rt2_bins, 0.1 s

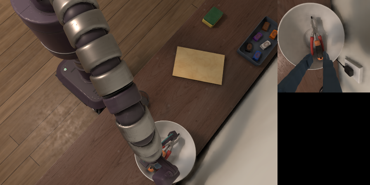R 760 -208 121, 29 -5 -96, 96 -2 29, 44. Camera 675 -233 1036, -17 20 -96, 75 66 1

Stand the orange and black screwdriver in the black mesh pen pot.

0 130 127 121 128 128 128 157
